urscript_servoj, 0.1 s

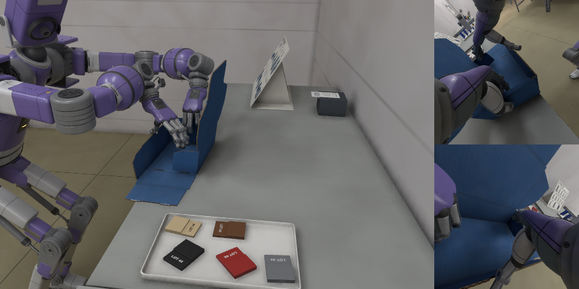R joints 123 22 -85 105 51 -113 111, 560 -61 846, 5 -4 -100, 79 -61 6, 96, tips 14 -36 106, 21 130 107, 4 131 108, -12 131 104. L joints 119 31 -75 70 108 -80 -57, 600 92 833, 1 7 -100, 7 99 7, 21, tips 15 -32 123, 24 -67 125, 6 -68 125, -10 -42 59. Torso joints 260. Base. Camera 849 -1053 1300, -13 90 -41, 99 14 1
servoj([2.1479, 0.3849, -1.4809, 1.8330, 0.8833, -1.9708, 1.9400]) # right
rq_move(0) # right
set_thumb([0.014, -0.036, 0.106]) # right
set_index([0.021, 0.130, 0.107]) # right
set_middle([0.004, 0.131, 0.108]) # right
set_ring([-0.012, 0.131, 0.104]) # right
servoj([2.0835, 0.5441, -1.3161, 1.2171, 1.8813, -1.3936, -1.0023]) # left
rq_move(200) # left
set_thumb([0.015, -0.032, 0.123]) # left
set_index([0.024, -0.067, 0.125]) # left
set_middle([0.006, -0.068, 0.125]) # left
set_ring([-0.010, -0.042, 0.059]) # left
set_torso([0.260])
set_base([0.000, 0.000, 0.0000])

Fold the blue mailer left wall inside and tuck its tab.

servoj([2.1472, 0.3864, -1.4830, 1.8352, 0.8803, -1.9689, 1.9392]) # right
set_thumb([0.013, -0.036, 0.106]) # right
set_index([0.021, 0.130, 0.106]) # right
set_middle([0.004, 0.131, 0.109]) # right
servoj([2.0627, 0.5693, -1.2973, 1.2029, 1.9473, -1.3736, -1.0548]) # left
rq_move(245) # left
set_thumb([0.016, -0.054, 0.115]) # left
set_index([0.022, -0.052, 0.121]) # left
set_middle([0.006, -0.057, 0.121]) # left
set_ring([-0.010, -0.041, 0.060]) # left
